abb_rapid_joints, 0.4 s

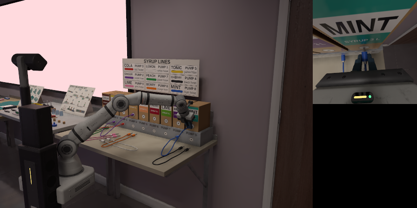R joints 52 46 51 23 60 -48, 594 -570 140, 52 -11 -85, -21 -98 0, 17. Torso joints 340. Base. Camera -1031 -1123 639, 88 43 -20, 44 -90 0
MoveAbsJ [52.4,46.3,51.0,23.3,59.5,-48.2], vmax, fine, tool0;
g_MoveTo 16.5;
Set_torso [339.7];
Set_base [0.0,0.0,0.0];

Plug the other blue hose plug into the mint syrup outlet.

MoveAbsJ [51.7,48.6,46.9,22.7,60.8,-46.8], vmax, fine, tool0;
g_MoveTo 0.0;
Set_base [0.1,0.0,0.0];
